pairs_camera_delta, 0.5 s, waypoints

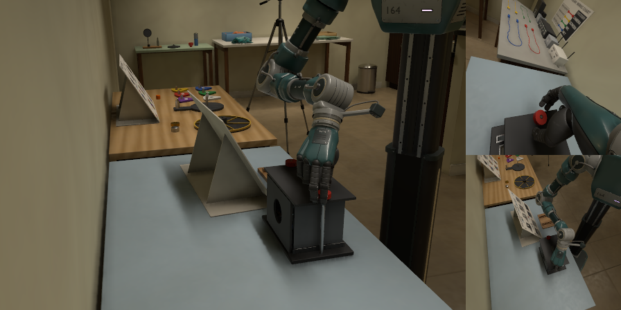R 194 81 997, 2 94 33, -41 31 -86, 44, tips 15 18 124, 24 76 126, 6 76 125, -10 40 66, -21 39 59. Base. Camera 575, -2 -94 -33

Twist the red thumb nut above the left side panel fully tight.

position x=+1 y=+0 z=+0 rotation rx=-0.2 ry=-0.1 rz=-0.1 grip=-10 thumb thumb_x=-1 thumb_y=+5 thumb_z=+0 index index_x=+0 index_y=-5 index_z=+0 middle middle_x=+0 middle_y=-5 middle_z=+0 ring ring_x=+0 ring_y=+0 ring_z=+0 little little_x=+0 little_y=+0 little_z=+0 | base forward=+0 left=+0 turn_left=+0.0
